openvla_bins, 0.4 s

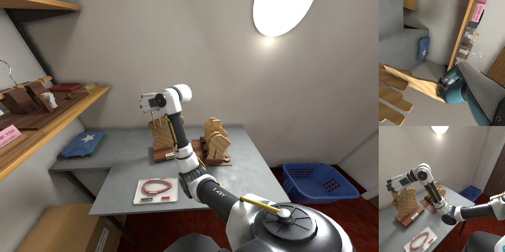R -188 -92 615, -30 -12 94, -92 28 -26, 1, tips 15 39 125, 21 55 126, 4 55 126, -12 53 121, -27 50 109. Base. Head -33 36. Camera 696, 1 -79 -61

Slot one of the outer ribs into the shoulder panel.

128 147 142 128 128 128 0 128 128 128 128 128 128 128 128 128 128 128 128 128 128 128 128 128 128 128 128
